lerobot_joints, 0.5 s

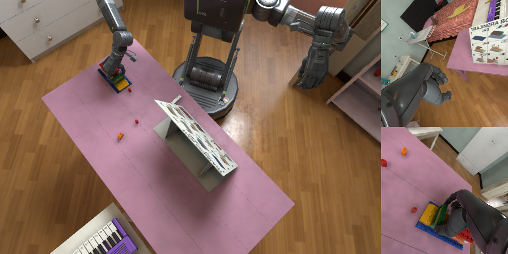R joints 95 77 -111 122 39 -67 91, 438 -379 70, -1 1 -100, 87 -50 -2, 39, tips 16 9 124, 15 81 125, 6 45 63, -10 43 56, -22 42 51. L joints 93 79 -38 112 81 -109 39, 389 430 408, 0 -1 -100, -97 -25 0, 26, tips 15 -26 124, 21 -67 126, 4 -67 125, -12 -68 122, -28 -70 109. Torso joints 219. Base. Camera 1014 186 1223, -35 -9 -93, -32 95 3
{"right_j1.pos": 95.5, "right_j2.pos": 77.4, "right_j3.pos": -110.9, "right_j4.pos": 122.0, "right_j5.pos": 39.5, "right_j6.pos": -67.0, "right_j7.pos": 90.6, "right_grip.pos": 41, "right_thumb_x.pos": 15.6, "right_thumb_y.pos": 8.9, "right_thumb_z.pos": 124.2, "right_index_x.pos": 15.4, "right_index_y.pos": 81.0, "right_index_z.pos": 124.9, "right_middle_x.pos": 6.3, "right_middle_y.pos": 44.9, "right_middle_z.pos": 62.8, "right_ring_x.pos": -9.9, "right_ring_y.pos": 43.3, "right_ring_z.pos": 55.8, "right_little_x.pos": -21.7, "right_little_y.pos": 41.8, "right_little_z.pos": 50.6, "left_j1.pos": 93.2, "left_j2.pos": 79.4, "left_j3.pos": -37.9, "left_j4.pos": 111.9, "left_j5.pos": 80.9, "left_j6.pos": -108.8, "left_j7.pos": 38.7, "left_grip.pos": 27, "left_thumb_x.pos": 15.1, "left_thumb_y.pos": -26.3, "left_thumb_z.pos": 124.4, "left_index_x.pos": 20.9, "left_index_y.pos": -67.0, "left_index_z.pos": 125.6, "left_middle_x.pos": 4.1, "left_middle_y.pos": -67.3, "left_middle_z.pos": 124.9, "left_ring_x.pos": -12.4, "left_ring_y.pos": -68.3, "left_ring_z.pos": 121.6, "left_little_x.pos": -27.6, "left_little_y.pos": -70.2, "left_little_z.pos": 109.1, "t1.pos": 218.8, "forward.pos": 0.0, "left.pos": 0.0, "turn_left.pos": 0.0}

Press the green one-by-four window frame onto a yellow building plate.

{"right_j1.pos": 95.2, "right_j2.pos": 77.8, "right_j3.pos": -110.8, "right_j4.pos": 123.1, "right_j5.pos": 38.0, "right_j6.pos": -67.6, "right_j7.pos": 91.5, "right_grip.pos": 26, "right_thumb_x.pos": 14.6, "right_thumb_y.pos": 9.0, "right_thumb_z.pos": 124.2, "right_index_x.pos": 15.7, "right_index_y.pos": 81.2, "right_index_z.pos": 126.0, "right_middle_x.pos": 6.3, "right_middle_y.pos": 44.7, "right_middle_z.pos": 63.2, "right_ring_x.pos": -9.9, "right_ring_y.pos": 42.7, "right_ring_z.pos": 55.9, "right_little_x.pos": -21.4, "right_little_y.pos": 41.8, "right_little_z.pos": 50.6, "left_j1.pos": 93.3, "left_j2.pos": 79.3, "left_j3.pos": -37.8, "left_j4.pos": 111.9, "left_j5.pos": 80.9, "left_j6.pos": -108.9, "left_j7.pos": 38.7, "left_grip.pos": 27, "left_thumb_x.pos": 15.1, "left_thumb_y.pos": -26.4, "left_thumb_z.pos": 124.4, "left_index_x.pos": 20.9, "left_index_y.pos": -67.1, "left_index_z.pos": 125.6, "left_middle_x.pos": 4.1, "left_middle_y.pos": -66.8, "left_middle_z.pos": 125.4, "left_ring_x.pos": -12.5, "left_ring_y.pos": -69.0, "left_ring_z.pos": 121.7, "left_little_x.pos": -27.5, "left_little_y.pos": -70.0, "left_little_z.pos": 109.1, "t1.pos": 218.7, "forward.pos": 0.0, "left.pos": 0.1, "turn_left.pos": 0.0}
